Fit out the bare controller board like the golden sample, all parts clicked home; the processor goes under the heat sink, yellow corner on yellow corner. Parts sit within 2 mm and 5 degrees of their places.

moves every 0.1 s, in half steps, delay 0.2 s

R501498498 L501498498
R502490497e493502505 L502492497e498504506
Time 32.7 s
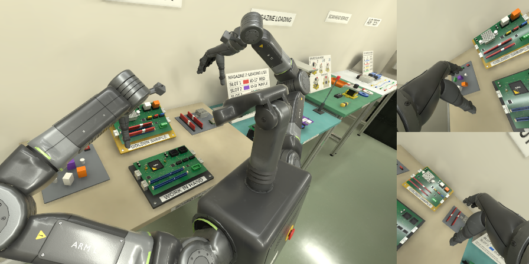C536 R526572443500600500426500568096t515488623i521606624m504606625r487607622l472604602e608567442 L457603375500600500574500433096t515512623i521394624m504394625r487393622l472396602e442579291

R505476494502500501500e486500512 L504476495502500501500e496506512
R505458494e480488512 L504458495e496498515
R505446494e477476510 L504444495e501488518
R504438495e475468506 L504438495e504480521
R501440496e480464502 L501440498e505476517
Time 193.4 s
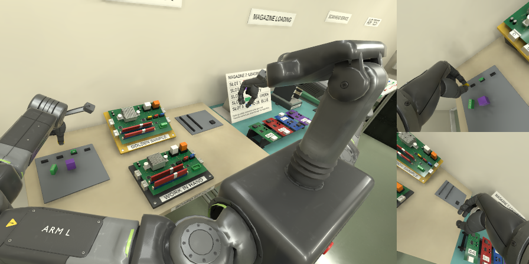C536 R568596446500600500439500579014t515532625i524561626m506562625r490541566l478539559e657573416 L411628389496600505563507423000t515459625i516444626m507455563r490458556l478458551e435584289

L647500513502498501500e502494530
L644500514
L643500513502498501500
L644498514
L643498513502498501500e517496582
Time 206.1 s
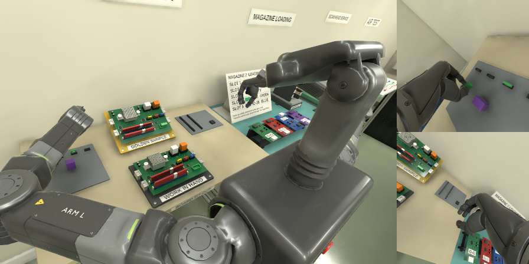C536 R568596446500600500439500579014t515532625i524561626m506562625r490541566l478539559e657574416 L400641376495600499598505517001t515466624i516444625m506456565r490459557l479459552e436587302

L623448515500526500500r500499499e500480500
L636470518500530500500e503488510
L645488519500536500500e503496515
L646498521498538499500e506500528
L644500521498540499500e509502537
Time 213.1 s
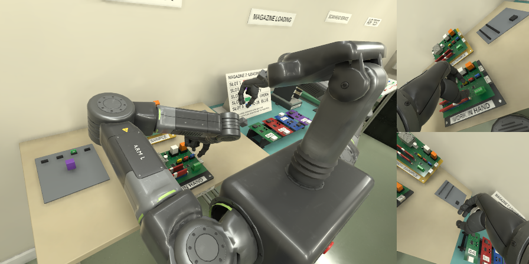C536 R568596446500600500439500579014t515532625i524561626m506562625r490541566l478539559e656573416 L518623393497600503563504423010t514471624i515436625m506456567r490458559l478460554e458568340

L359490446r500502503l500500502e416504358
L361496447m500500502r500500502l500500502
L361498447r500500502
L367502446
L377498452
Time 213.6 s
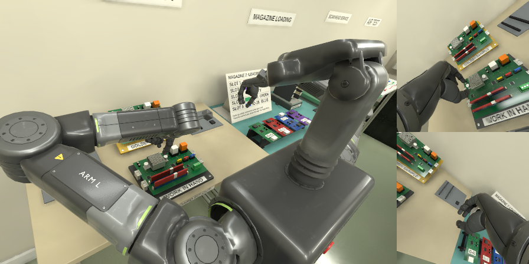C536 R568596446500600500439500579014t515532625i524561626m506562625r490541566l478539559e657573416 L484618381498600503563504423010t514471624i515436625m507457573r490460564l479461559e438570305

L388498458
L406498464
L421500468
L437498476
L451498482
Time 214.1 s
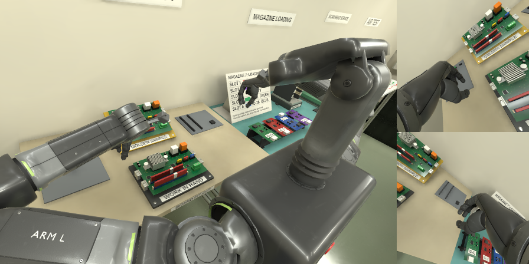C536 R568596445500600500439500579014t515532625i524561626m506562625r490541566l478539559e657573416 L457618370498600503563504423010t514471624i515436625m507457574r490460565l479461560e435576278

L473498489
hold
hold
L500498500
hold
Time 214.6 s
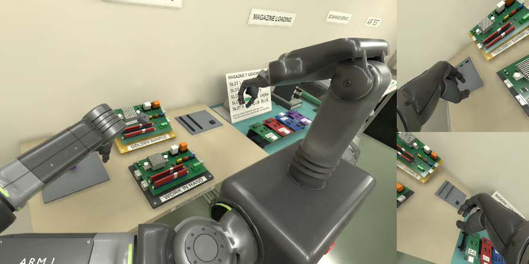C536 R568596445500600500439500579014t515532625i524561626m506562625r490541566l478539559e657573416 L449618367498600503563504423010t514471624i515436625m507457574r490460565l479461560e436577272

hold
hold
hold
hold
hold
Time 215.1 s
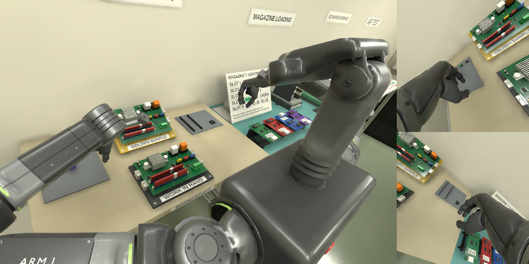C536 R568596445500600500439500579014t515532625i524561626m506562625r490541566l478539559e657573416 L449618367497600503563504423010t514471624i515436625m507457574r490460565l479461560e436577272

hold
hold
hold
hold
hold
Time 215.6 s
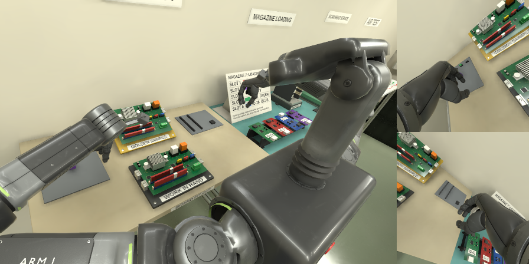C536 R568596445500600500439500579014t515532625i524561626m506562625r490541566l478539559e657573416 L449618367497600503563504423010t514471624i515436625m507457574r490460565l479461560e436577272

done
